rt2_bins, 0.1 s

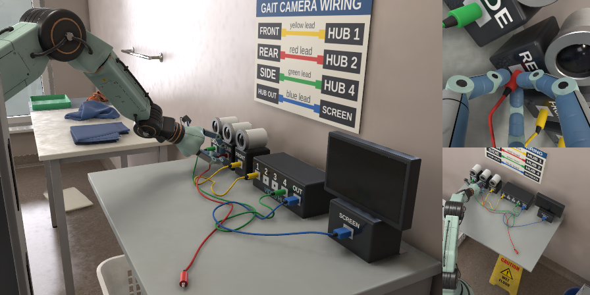R 722 250 47, 86 -2 -50, 22 -88 41, 12, tips 0 -17 146, 8 4 143, -14 9 147. Base. Camera 166 -791 427, 45 84 -29, 88 -47 0

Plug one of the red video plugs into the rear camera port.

0 128 128 128 128 128 128 224 128 128 128 128 128 128 128 128 128 128 128 128
